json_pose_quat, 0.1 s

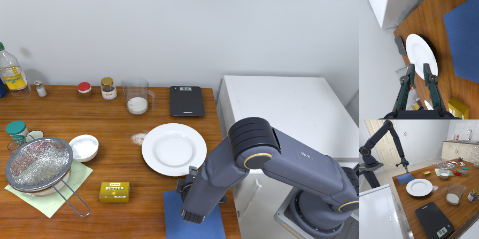R 459 94 135, 51 -64 -57, -23 54 -81, 19. Camera 219 478 884, 43 -53 -73, -73 -68 6
{"arm": {"position": [0.459, 0.094, 0.135], "rotation": [0.187, -0.226, 0.858, -0.421], "gripper": 0.019}}

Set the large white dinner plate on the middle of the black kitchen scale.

{"arm": {"position": [0.467, 0.112, 0.110], "rotation": [0.211, -0.255, 0.818, -0.470]}}
